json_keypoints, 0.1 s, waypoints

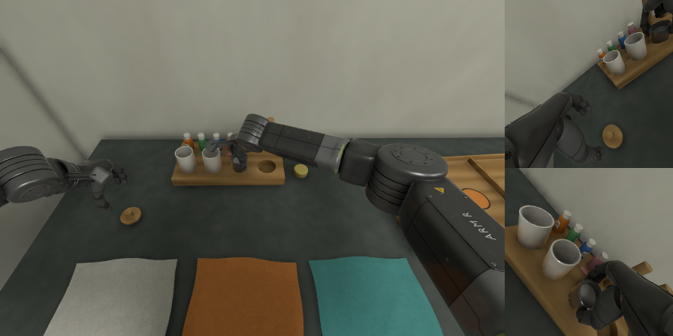R 599 73 59, 2 0 -100, 94 35 2, 46, tips 15 16 124, 24 77 125, 5 76 125, -10 43 56, -22 42 51. L 414 375 117, 0 0 -100, -100 -6 0, 68, tips 15 -6 124, 24 -88 125, 6 -88 125, -10 -40 66, -21 -39 59. Base. Head 3 46. Camera 89 7 591, 67 3 -74, 5 -100 0
{"right": {"points": [596.9, 73.6, 179.2, 568.5, 61.9, 58.6, 630.1, 85.1, 59.8], "thumb": [14.6, 15.8, 124.2], "index": [24.1, 76.8, 125.4], "middle": [5.4, 76.2, 125.2], "ring": [-10.1, 43.2, 55.8], "little": [-21.7, 41.7, 51.2]}, "left": {"points": [414.3, 374.9, 236.6, 370.2, 372.3, 116.7, 457.6, 377.8, 116.4], "thumb": [14.9, -5.6, 124.3], "index": [23.7, -88.0, 125.4], "middle": [5.8, -88.2, 125.3], "ring": [-10.0, -40.0, 65.9], "little": [-21.0, -38.8, 59.4]}, "base": [0.0, 0.0, 0.000], "head": [0.050, 0.800]}

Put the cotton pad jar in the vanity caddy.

{"right": {"points": [596.7, 73.6, 178.8, 566.9, 61.5, 58.2, 631.3, 85.7, 59.5], "thumb": [14.7, 14.9, 124.2], "index": [24.3, 79.2, 125.5], "middle": [5.5, 78.6, 125.4], "ring": [-10.4, 42.7, 55.9], "little": [-20.9, 40.5, 52.6]}, "left": {"points": [414.0, 375.8, 236.9, 369.7, 372.7, 117.0, 457.7, 377.3, 116.8], "thumb": [14.9, -5.9, 124.3], "index": [24.6, -87.6, 125.3], "middle": [5.8, -87.9, 125.3], "ring": [-10.0, -39.9, 65.9], "little": [-20.8, -38.8, 59.4]}, "base": [-0.1, -0.1, 0.000], "head": [0.042, 0.800]}
